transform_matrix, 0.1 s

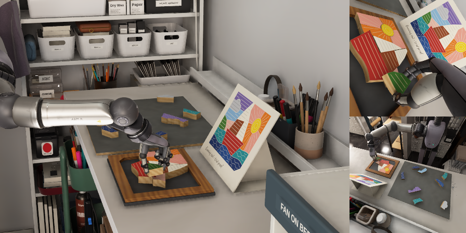R 457 -518 67, 0 1 -100, 94 35 0, 34, tips 12 16 104, 20 61 105, 5 63 105, -9 36 47. Base. Camera 120 -1856 675, 27 91 -32, 96 -28 0
matrix: -0.347 0.938 -0.005 0.457 0.938 0.347 0.009 -0.518 0.010 -0.001 -1.000 0.067; gripper: 0.034; thumb: 0.012 0.016 0.104; index: 0.020 0.061 0.105; middle: 0.005 0.063 0.105; ring: -0.009 0.036 0.047
base: 0.000 0.000 0.000

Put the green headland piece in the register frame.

matrix: -0.156 0.988 0.000 0.463 0.988 0.156 -0.001 -0.549 -0.001 0.000 -1.000 0.061; gripper: 0.019; thumb: 0.014 0.028 0.102; index: 0.020 0.055 0.104; middle: 0.005 0.057 0.103; ring: -0.009 0.035 0.048
